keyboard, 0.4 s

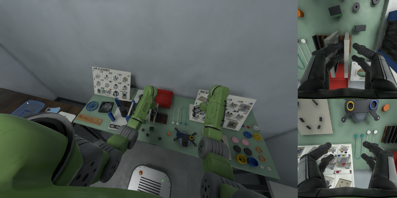R 386 678 380, 0 100 0, -96 0 27, 78, tips 18 -47 146, 18 47 147, -18 47 147, -18 -47 147. L 9 752 455, 0 100 0, -97 0 26, 24, tips 18 20 146, 18 -20 146, -18 -20 147, -18 20 146. Base. Head 16 52. Camera 888, 0 79 62, 100 0 0

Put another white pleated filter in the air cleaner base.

L> x12 thumb 0 -6 0 index 0 6 0 middle 0 7 0 ring 0 -6 0
